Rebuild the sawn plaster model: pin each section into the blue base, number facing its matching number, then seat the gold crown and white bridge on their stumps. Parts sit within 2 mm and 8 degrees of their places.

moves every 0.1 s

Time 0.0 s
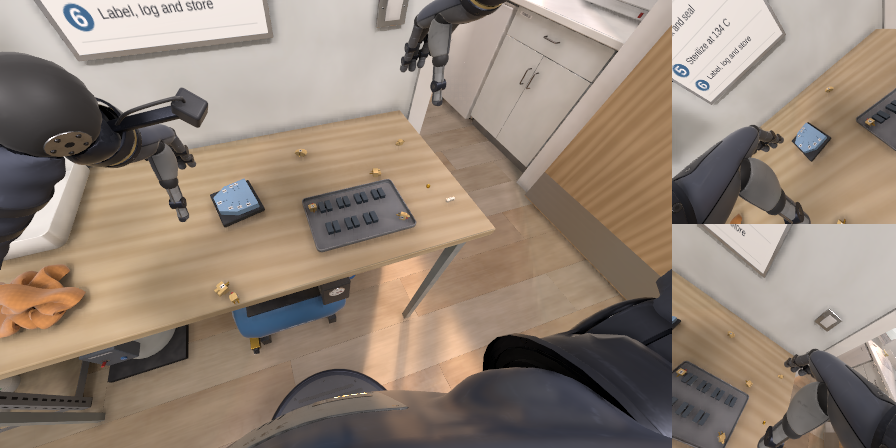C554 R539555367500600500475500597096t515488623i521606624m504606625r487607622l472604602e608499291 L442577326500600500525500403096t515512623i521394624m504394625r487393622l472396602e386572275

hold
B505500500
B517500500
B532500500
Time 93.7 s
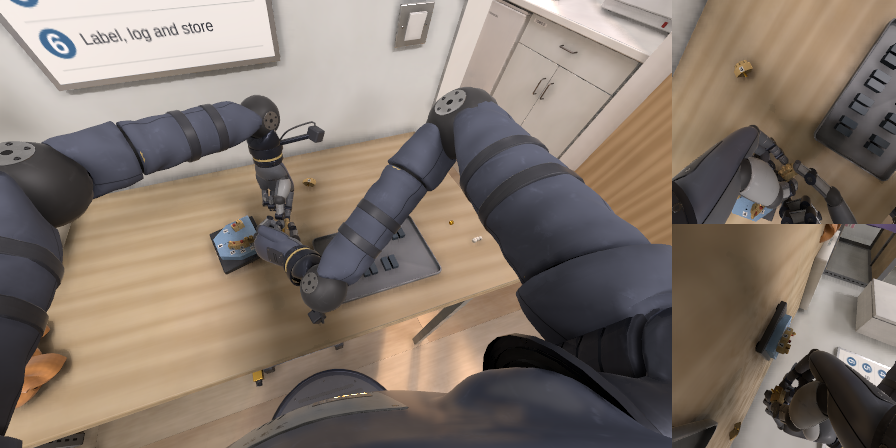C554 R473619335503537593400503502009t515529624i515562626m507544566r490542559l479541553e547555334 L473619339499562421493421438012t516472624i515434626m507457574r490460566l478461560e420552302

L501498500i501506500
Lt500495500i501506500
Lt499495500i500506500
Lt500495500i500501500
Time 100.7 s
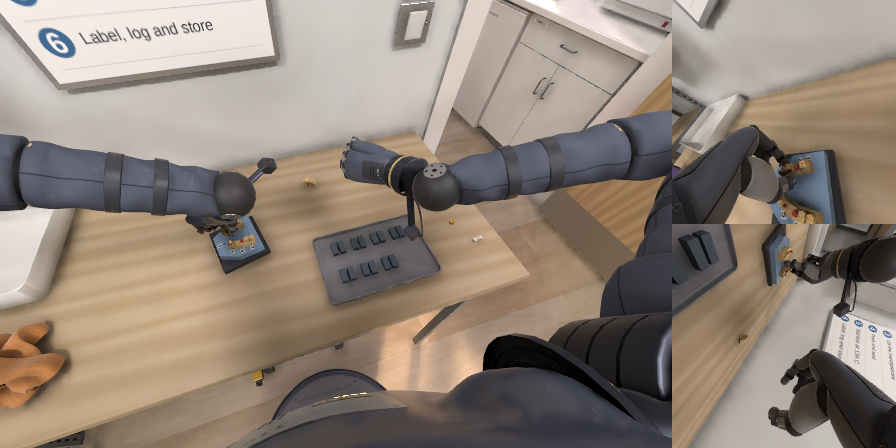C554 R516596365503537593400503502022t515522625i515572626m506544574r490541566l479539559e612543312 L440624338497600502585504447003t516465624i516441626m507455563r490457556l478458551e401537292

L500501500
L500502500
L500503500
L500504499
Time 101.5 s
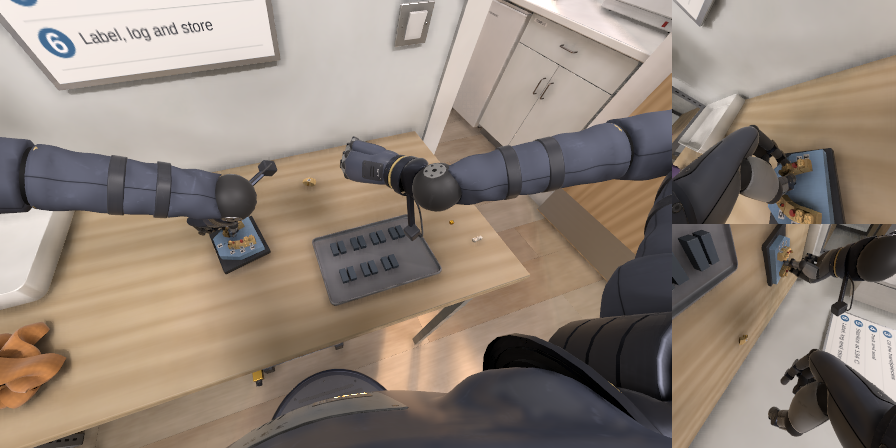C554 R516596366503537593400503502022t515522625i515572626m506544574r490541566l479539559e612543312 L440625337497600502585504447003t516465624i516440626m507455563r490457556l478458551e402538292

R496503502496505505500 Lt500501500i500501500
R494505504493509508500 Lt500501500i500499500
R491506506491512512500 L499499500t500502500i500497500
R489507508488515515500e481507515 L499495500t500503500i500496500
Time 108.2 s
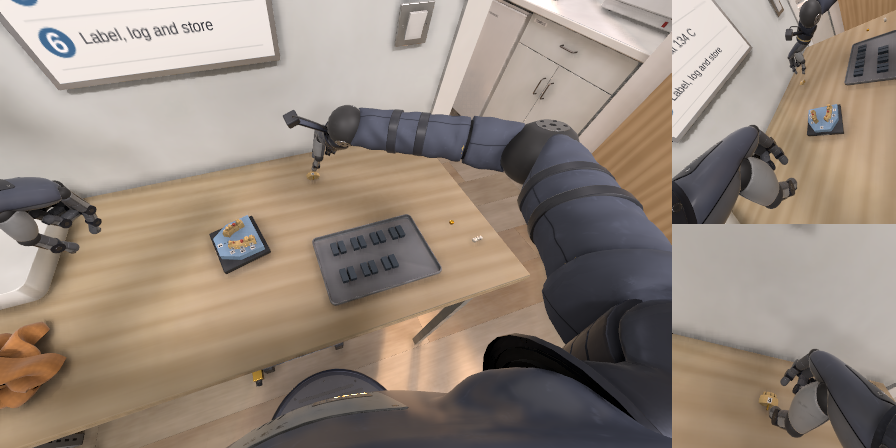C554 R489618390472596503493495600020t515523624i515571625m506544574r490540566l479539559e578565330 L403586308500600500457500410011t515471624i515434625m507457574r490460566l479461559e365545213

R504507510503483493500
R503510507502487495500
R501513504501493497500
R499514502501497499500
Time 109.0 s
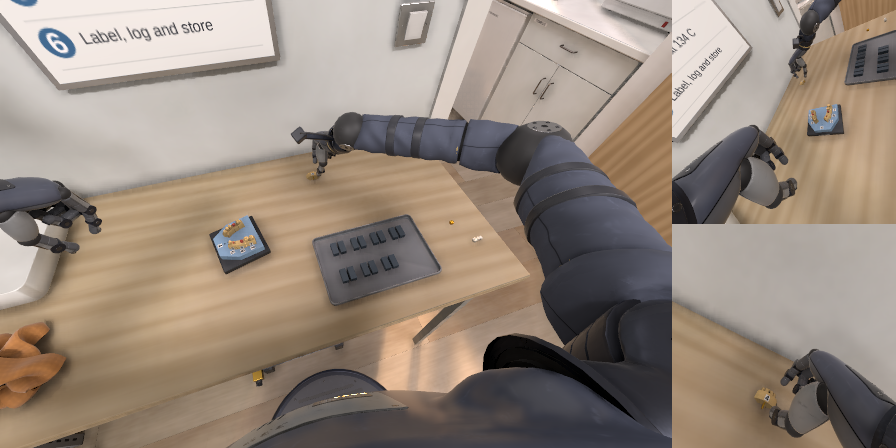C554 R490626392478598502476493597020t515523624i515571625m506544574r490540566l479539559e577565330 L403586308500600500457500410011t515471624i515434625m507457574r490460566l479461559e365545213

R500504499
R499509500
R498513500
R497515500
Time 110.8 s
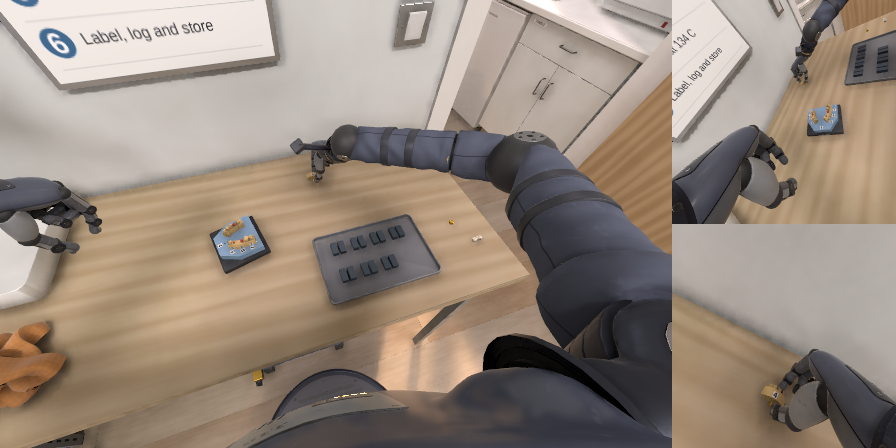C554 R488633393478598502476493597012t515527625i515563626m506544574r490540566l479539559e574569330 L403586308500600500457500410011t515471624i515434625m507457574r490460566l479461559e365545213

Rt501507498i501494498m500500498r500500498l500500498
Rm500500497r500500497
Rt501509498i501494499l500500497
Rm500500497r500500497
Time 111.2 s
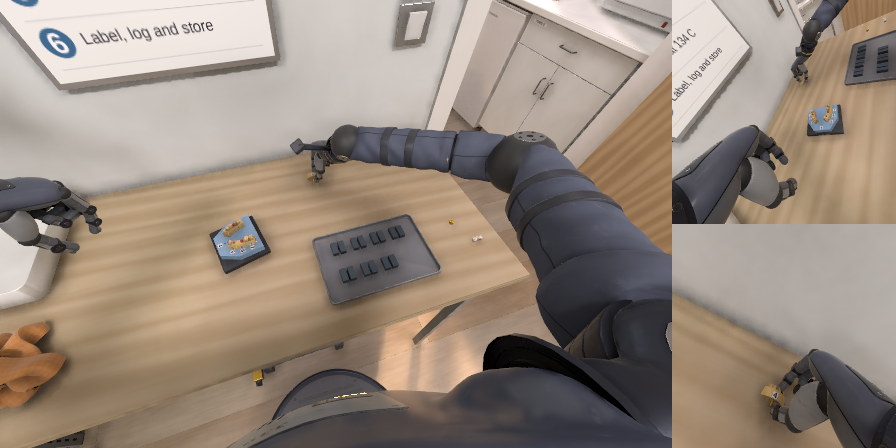C554 R489633393478598502476493597011t515527624i516562626m506544571r490540563l479539557e574569330 L403586308500600500457500410011t515471624i515434625m507457574r490460566l479461559e365545213

Rm500500497r500500497l501501498
Rm500500497l501501498
hold
R500501501m500500497r499501498l500501498
R500498501
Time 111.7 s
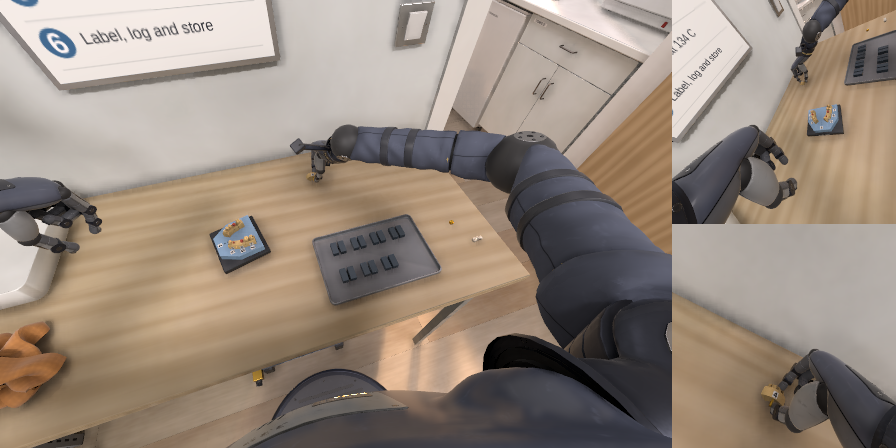C554 R489633392478598501476493597011t515528624i516562626m506544567r490541560l479541554e574569330 L403586308500600500457500410011t515471624i515434625m507457574r490460566l479461559e365545213

R500492501
R501485500t500506499i500495498
R501484499m500500501r500500501l500499501
R501487499
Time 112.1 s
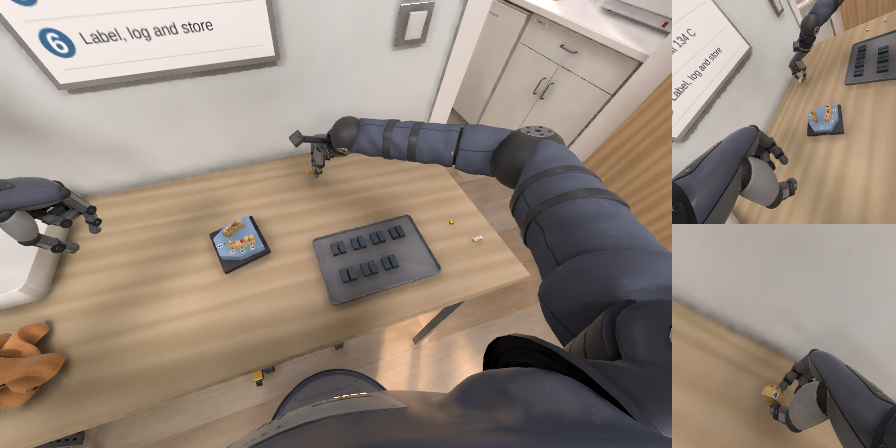C554 R489627392478598502476493597011t515528625i515562625m506544567r490541560l478541554e576567330 L403586308500600500457500410011t515471624i515434625m507457574r490460566l479461559e365545213

Ri501495499
R500498500
hold
hold
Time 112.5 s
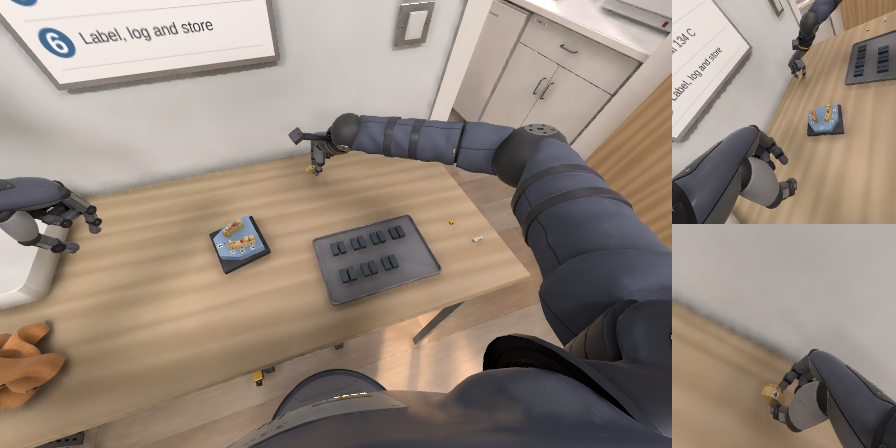C554 R489626392478598502476493597011t515528625i516563626m506544567r490541560l478540554e576567330 L403586308500600500457500410011t515471624i515434625m507457574r490460566l479461559e365545213

R501499495502501500500 L505501504498499499500
R502498489506502500500 L512503511496497498500
R503497481511502500500e514503495 L521506519492495497500
R505495473515503500500 L529509526489493495500
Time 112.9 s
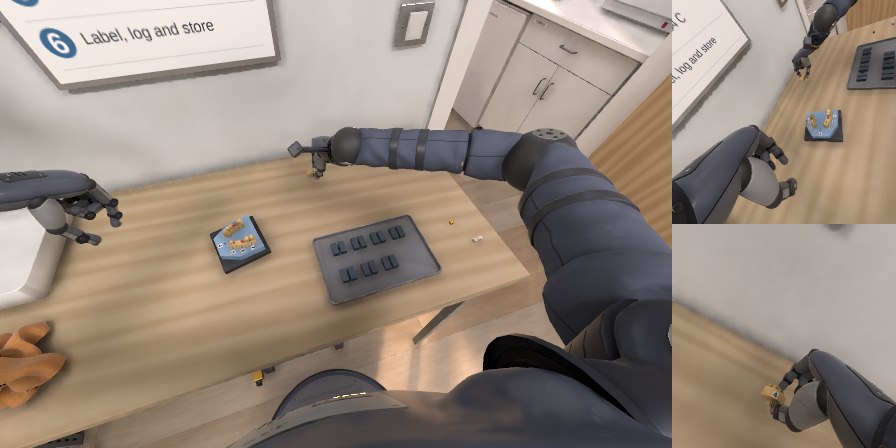C554 R490625386479597514479481596011t515528625i516563626m506544567r490541560l478540554e580568329 L410588314505599491462493408011t515471624i515434625m507457574r490460566l479461559e365540222

R505494465519505500500 L536512533486492493500e509467560
R504492460522506500500 L541514537485491492500
R504491458524506500500 L543514539484489492500
R504491458523505501500e498521493 L543515539484489492500
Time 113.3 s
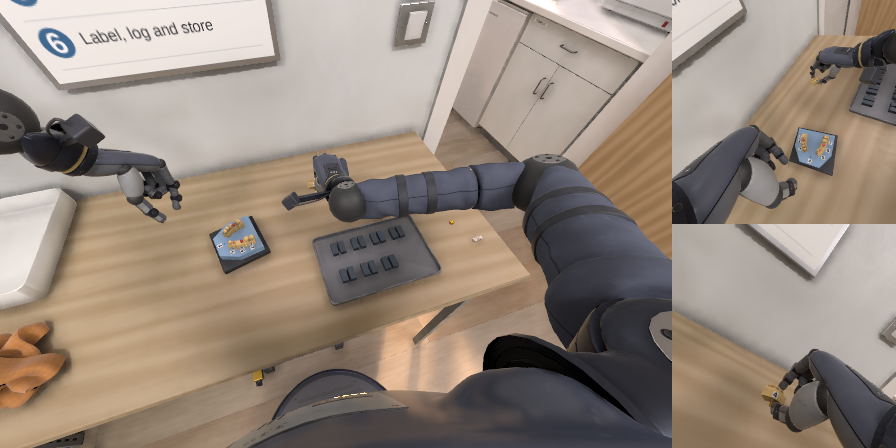C554 R492621370481586547487450585011t515528625i516563626m506544567r490541560l478540554e584576325 L428594329519593468474474407011t515471624i515434625m507457574r490460566l479461559e371528250

R503492462521505501500t501506499i501493498e493519495 L542515539484490492500
R503494469518505500500t501507499e490518496 L541514539484490492500
R502497477513503499500r500501499e491513497 L542514538484489492500
R501498485508502499500t501507498m500500499l501500499 L543514537484489491500
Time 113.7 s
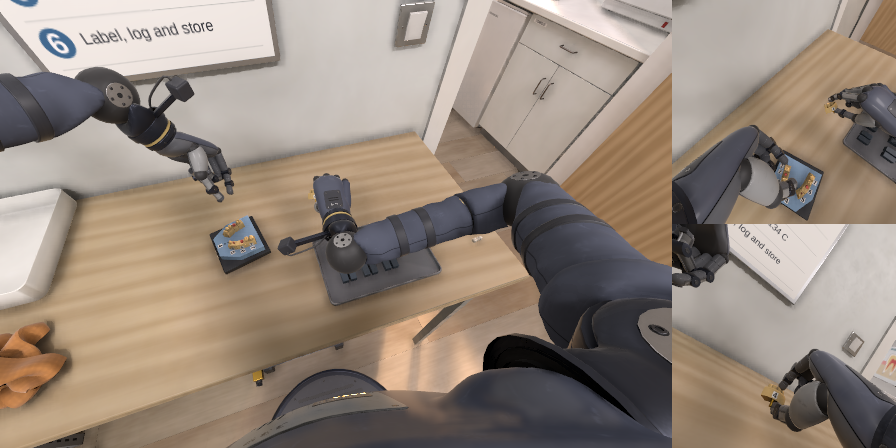C554 R493618358484572567491431572010t515528625i516562625m506544567r490541560l478540554e582583323 L448601346536579450484453413011t515471624i515434625m507457574r490460566l479461559e387530277

R501499493t501506498i500494498 L543515537484489491500
Ri500495499m500499500l501500500 L542516537484489492500
R500501500500500500500t501506499m500500501r500500501 L541516536485490493500
Rl500500501 L540516533486491493500
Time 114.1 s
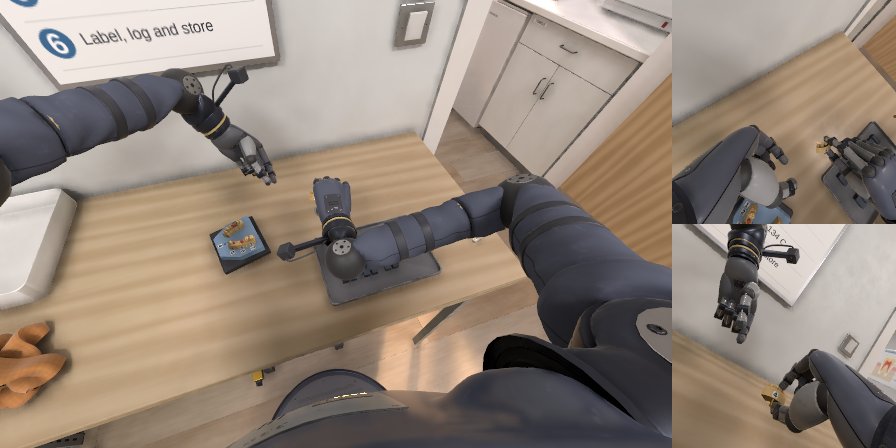C554 R493617357484571569492430571010t515528624i515563626m507544567r490542560l479540554e581584322 L468607361553560439489434426011t515471624i515434625m507457574r490460566l479461559e408543297

Rm500500501 L537516524489492494500
L534516513491493495500e539529512
R499499499 L526514502494495497500e520522504
L519513493e503511501
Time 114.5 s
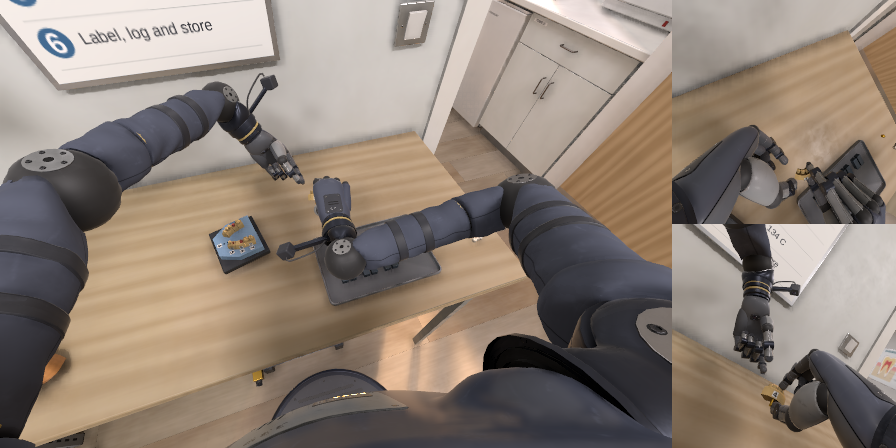C554 R493617357484571569492430571010t515528625i515563626m507544568r490542560l478540555e580584322 L482613365561548437491426434011t515471624i515434625m507457574r490460566l479461559e426556303

L513509492500499499500e496504500
L509506493
L505503496
hold
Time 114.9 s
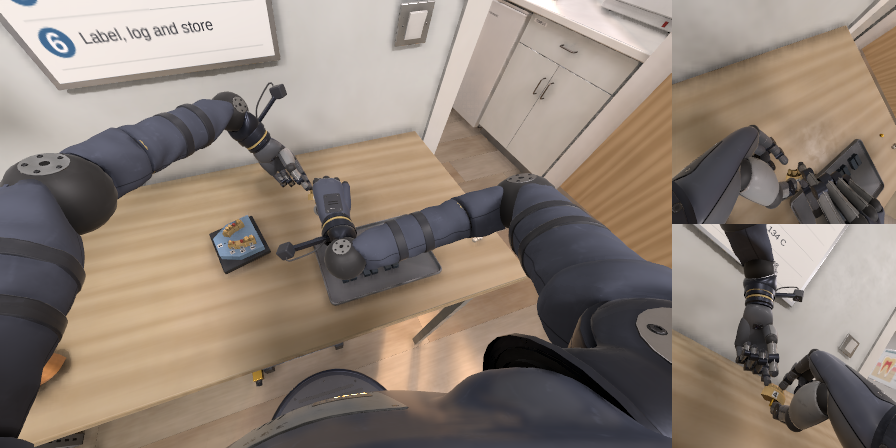C554 R493617357484571569492430571010t515528625i515563626m507544568r490542560l478540555e581584323 L485615363562548438490426434011t515471624i515434625m507457574r490460566l479461559e424557303

hold
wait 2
L502501497
L505503495499500501500
L508506493
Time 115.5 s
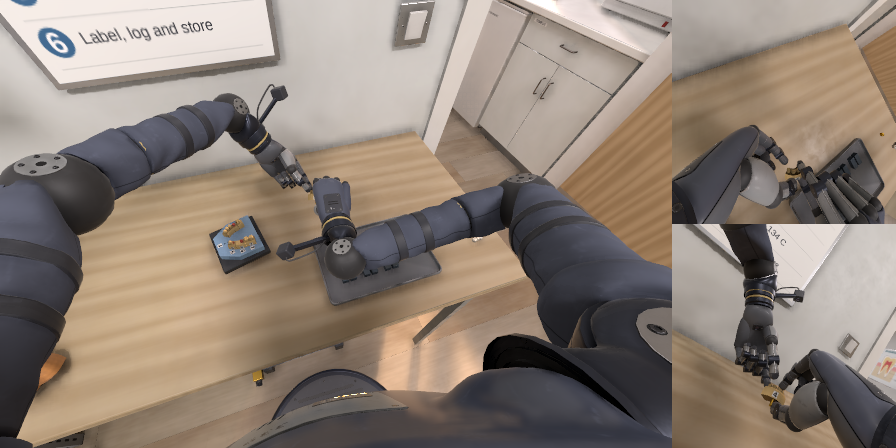C554 R493617357484571569492430571010t515528625i515563626m507544568r490542560l478540555e581584323 L486616362562548438491425434011t515471624i515434625m507457574r490460566l479461559e424557303

L511506492499501501500
L508505493
L505503495
hold
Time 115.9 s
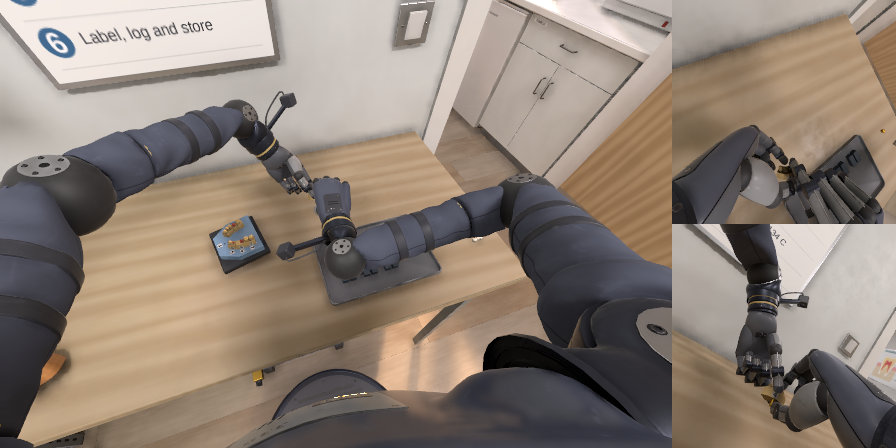C554 R493617357484571569492430571010t515528625i515563626m507544568r490542560l478540555e581584323 L490618359561548437491425435011t515471624i515434625m507457574r490460566l479461559e423557303

hold
L500500500
hold
Lt500496500i500503500
L500500499t500495500i500504500
L500501499
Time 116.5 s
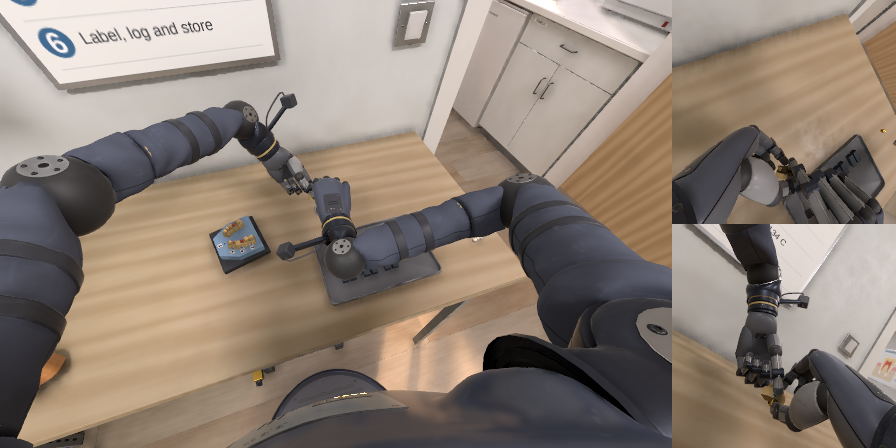C554 R493617357484571569492430571010t515528625i515563626m507544568r490542560l478540555e581584323 L490618358561548437491425435007t515469624i515436625m507457574r490460566l479461559e423557303

Lt500496500i500504500
Rt500505499i501494498 Lt500496500i500504500
Lt500501500i501505500
Lt501497499i501503499
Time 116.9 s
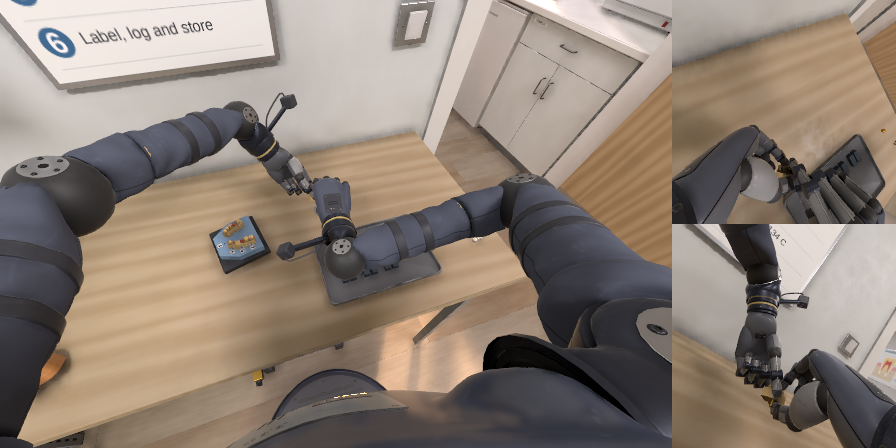C554 R493617357484571569492430571010t515528625i515562625m507544568r490542560l478540555e581584323 L490618358561548437491425435004t515467625i515439626m507457574r490460566l479461559e423557303

Lt501492497i501507497m500499498r500500498l500499498
Lt501487496i501509496m500500497r500500497l501500497
Rt500504499i500496499 Lm500500497l501499497
Rt500501500i500499500 Lm500500497r500500497l501499497
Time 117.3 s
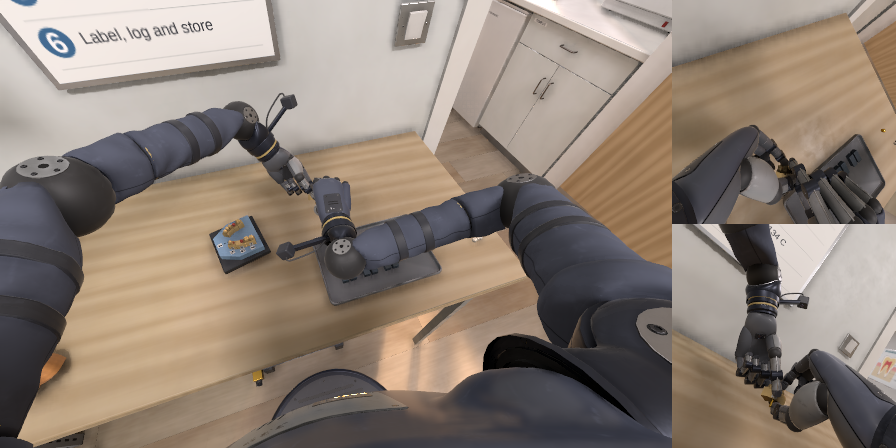C554 R493617357484571569492430571010t515528625i515562625m507544568r490542560l478540555e581584323 L490619358561548437491425435003t515466624i516440625m507457571r490460563l479461557e423557303

Rt500499500i500501500 Lm500500497r500500497
Rt500498500i500502500 Lm500500497l500500498
Rt500497500i500503500 Li501510497m500500497r500500497l500500498
Rt500496500i500504500
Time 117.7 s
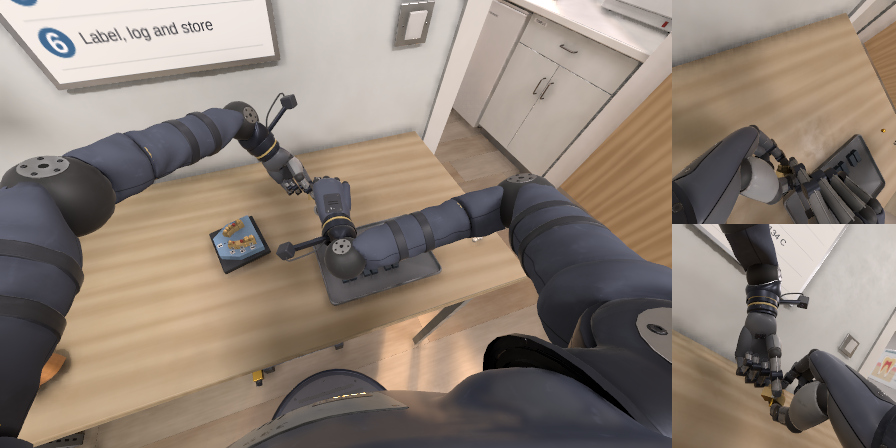C554 R493617357484571569492430571014t515526625i515565626m507544568r490542560l478540555e581584323 L490619358561548437491425435003t515466624i516440625m507456568r490460560l479460554e423557303

Ri500505500m500500502r500500502l500500502 Lm500500497r500499497l500499498
Ri500504500m500499503r500498503l501499503
Rm500500505r500499504l501499504 Lm500500497l500499498
Rm500499503r500499503 Lm500499498r499499498
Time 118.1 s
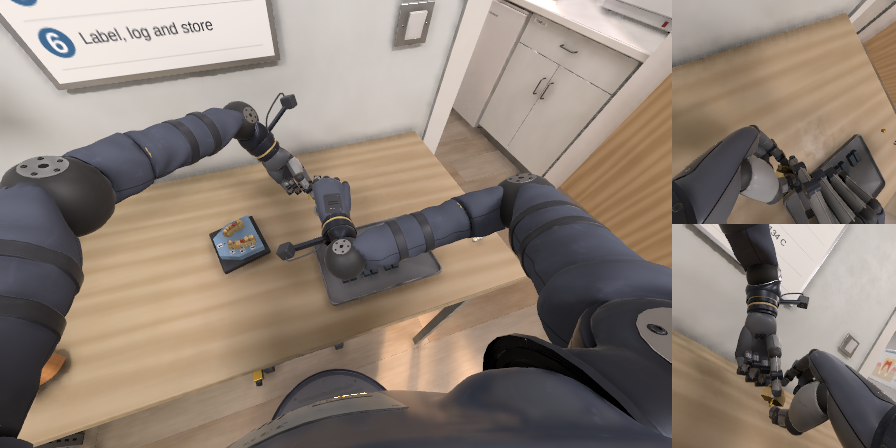C554 R493617357484571569492430571019t515523625i515570626m507543571r490540563l479539558e581584323 L490619358561548437491425435003t515465624i516440625m507456565r490459557l479459552e423557303

Rm500500502r500500502l500500502
Rm500500502r500500502
R500500499
R501497497
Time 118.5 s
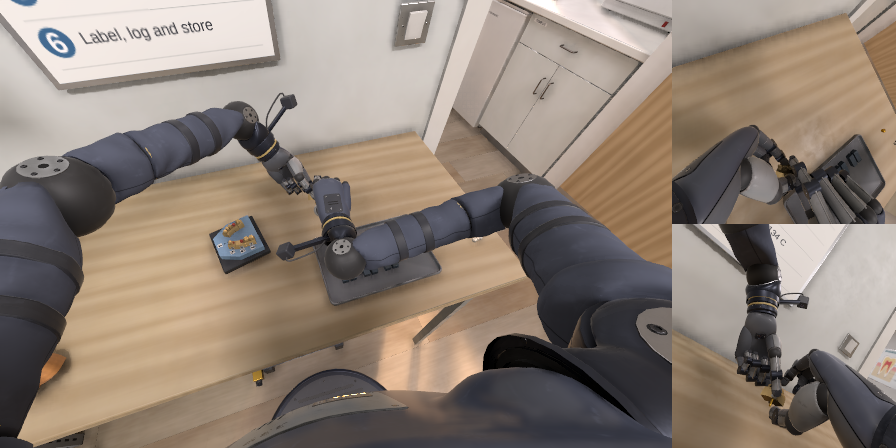C554 R493617357484571569492430571019t515523625i515570626m507543574r490540566l479539560e581584323 L490619358561548437491425435003t515465624i516440625m507455563r490458556l478459551e423557303

R502493493
R503486489
R505480488 L499499499
R509473496e509486503 L495499497502502499500
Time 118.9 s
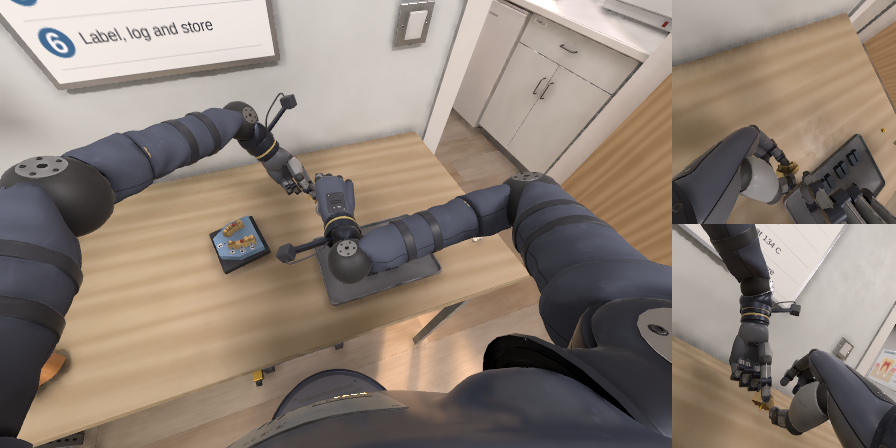C554 R495610353484571568492430571019t515523625i515570626m507543574r490540566l479539560e582583323 L489618358561548437491425434003t515465624i516440625m507455563r490458556l478459551e423557303

R513467507e515477504 L489498494505505497500
R515461518e520472502 L480498490509510495500
R515459525e523471500 L472497485513514494500
R513467522e519477498 L465496481516517493500
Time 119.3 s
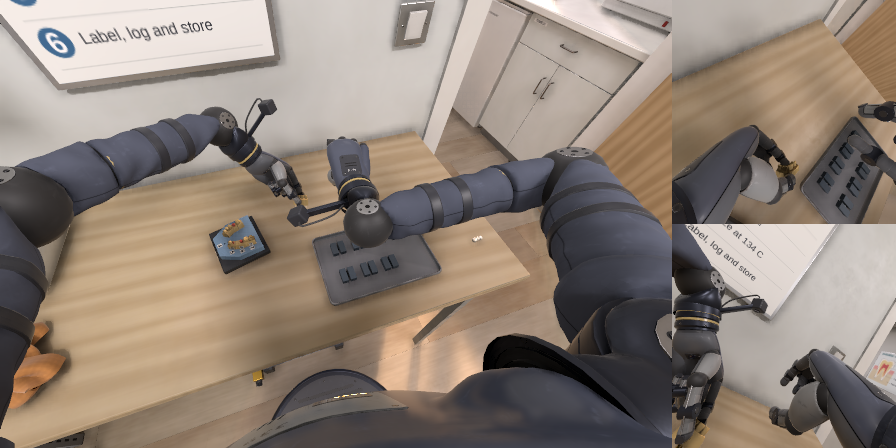C554 R502593361484571569492430571019t515523625i515570626m507543574r490540566l479539560e590572323 L479618353553554435473438426003t515465624i516440625m507455563r490458556l478459551e412557298

R509479514e513484498 L461496479518520492500
R505489507e507493498 L459496478519521491500
Re502499499 L459496477519522491500
L460496477519522491500
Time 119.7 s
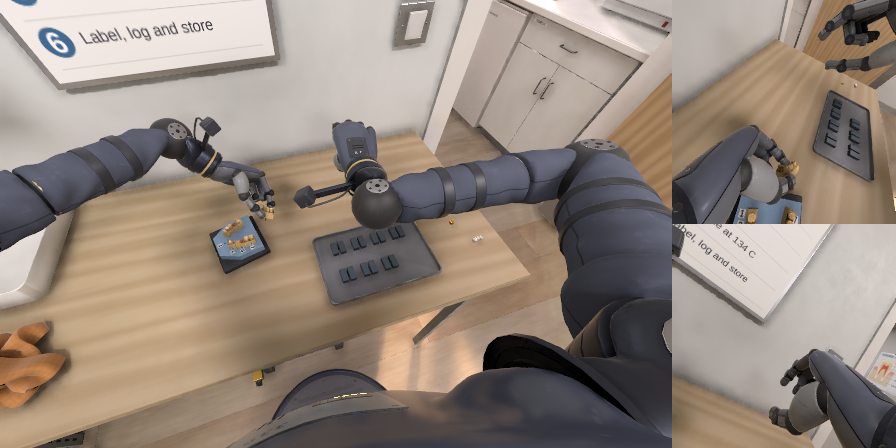C554 R504589364484571569492430571019t515523625i515570626m507543574r490540566l479539560e594568323 L463616345542565437446462425003t515465624i516440625m507455563r490458556l478459551e395560287

L461496477519521491500e472506473
L461497477518520491500e475505473
L464499477516519492500
L471504482513516494500
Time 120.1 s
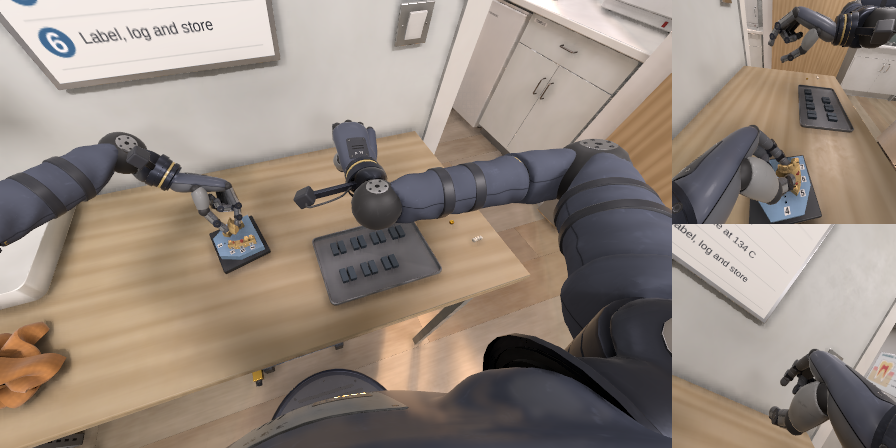C554 R504589364484571569492430571019t515523625i515570626m507543574r490540566l479539560e594568323 L444616334532578446420493441003t515465624i516440625m507455563r490458556l478459551e383563275

L478507489510512495500
L487511494506507497500
L495512497502503499500
L499510499
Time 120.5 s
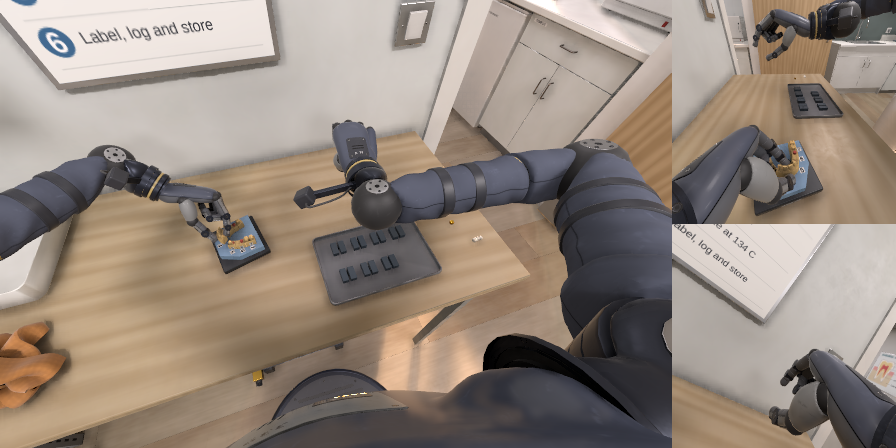C554 R504589364484571569492430571019t515523625i515570626m507543574r490540566l479539560e594568323 L439621332531581450415500448003t515465624i516440625m507455563r490458556l478459551e381567271

L500506501
L500504501
L501503501
L501502500
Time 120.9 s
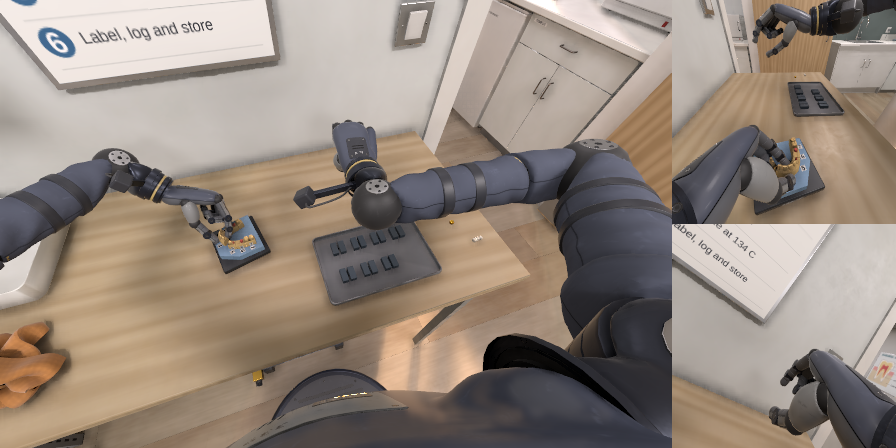C554 R504589364484571569492430571019t515523625i515570626m507543574r490540566l479539560e594568323 L439622332531581449414500448003t515465624i516440625m507455563r490458556l478459551e382568272

hold
hold
L500500500501499500500
L500500500501497500500
L500500500500496500500
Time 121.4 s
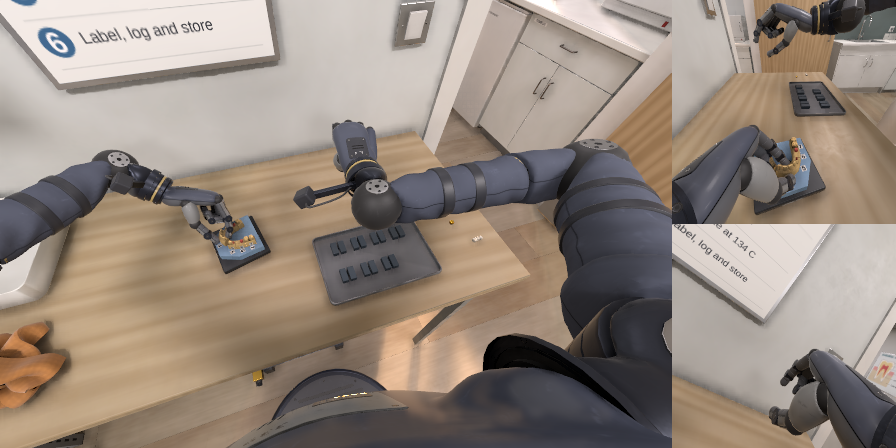C554 R504589364484571569492430571019t515523625i515570626m507543574r490540566l479539560e594568323 L439623332532581451416500446003t515465624i516440625m507455563r490458556l478459551e381568271

L500500500500497500500
L500501500
L500501500500499500500
L500502500
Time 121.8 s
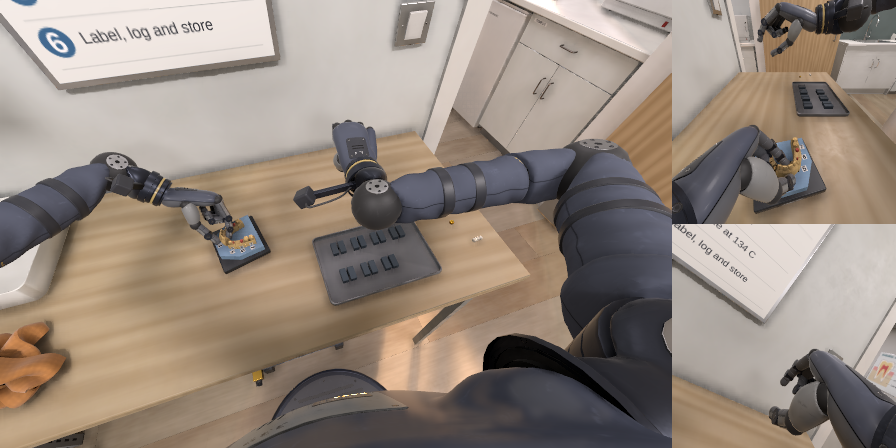C554 R504589364484571569492430571019t515523625i515570626m507543574r490540566l479539560e594568323 L439623332533581452417500444003t515465624i516440625m507455563r490458556l478459551e381568270

L500502500t502490497m499500499r500499500
hold
L500501500
hold
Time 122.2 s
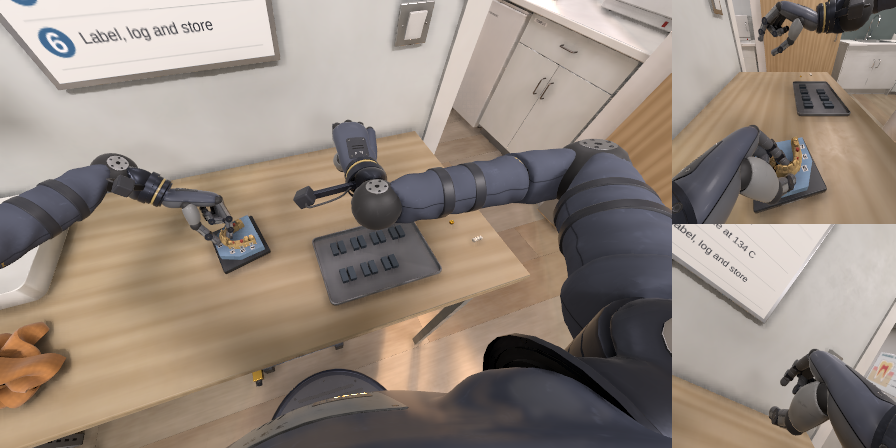C554 R504589364484571569492430571019t515523625i515570626m507543574r490540566l479539560e594568323 L439624332533581452417500444003t516465624i516440625m506455562r490458556l478459551e381568270

hold
hold
hold
L500501500
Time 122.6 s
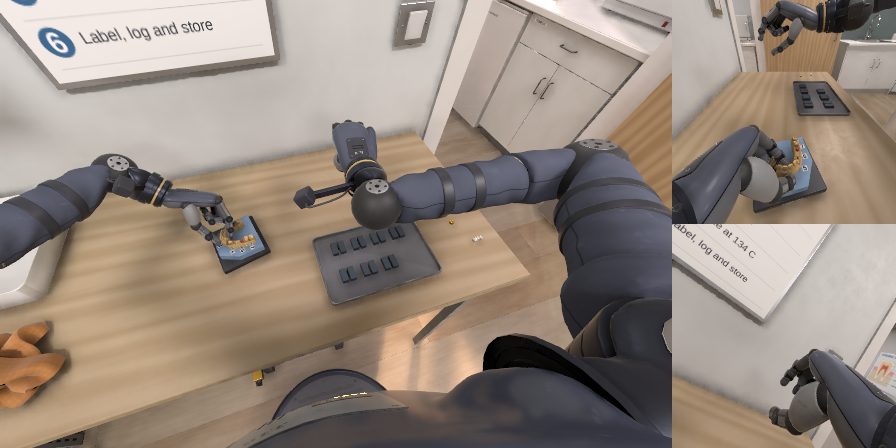C554 R504589364484571569492430571019t515523625i515570626m507543574r490540566l479539560e594568323 L439624332533581452417500444003t516465624i516440625m506455562r490457556l478459551e381569270

L500503500
L500504499e500498501
L500504499
L500502500
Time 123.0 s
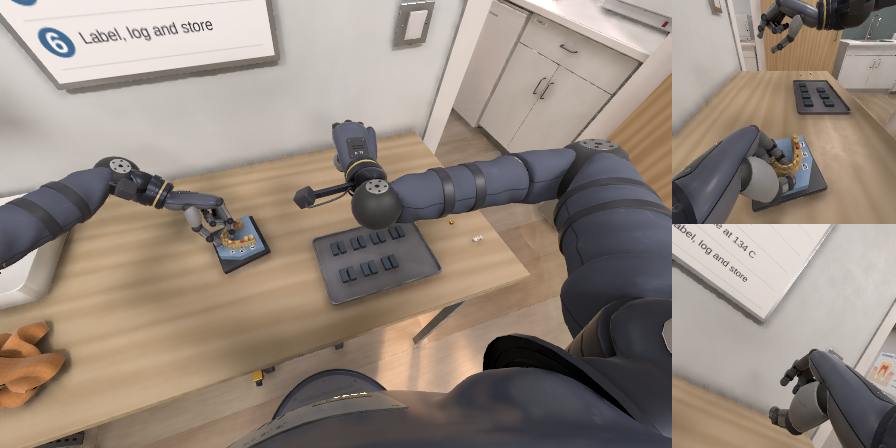C554 R504589364484571569492430571019t515523625i515570626m507543574r490540566l479539560e594568323 L439625332533581452417500444003t516465624i516440625m506455562r490457556l478459551e381568270

hold
hold
Ri499502500
Rt500492501i499511501
Rt500480501i499522501
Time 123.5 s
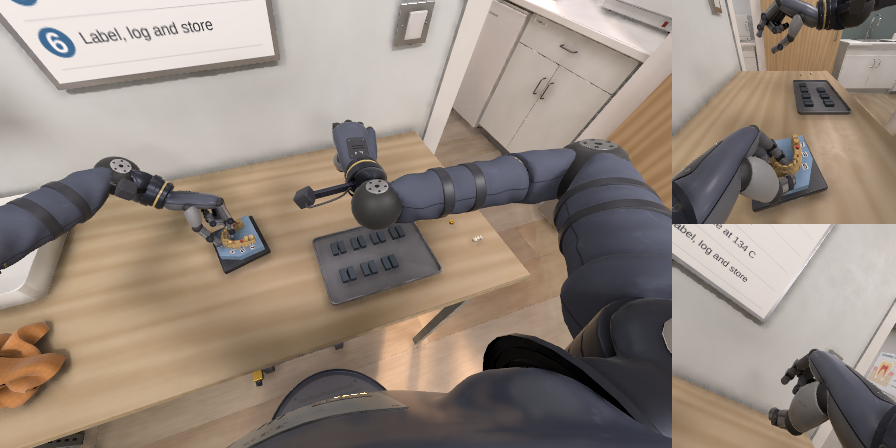C554 R504589364484571569492430571022t515521625i515574626m507543574r490540566l479539560e594568323 L439625332533581452417500444003t516465624i516440625m506455562r490457556l478459551e381568271

Rt500470499i500529499
Rt501473497i501524497
hold
hold
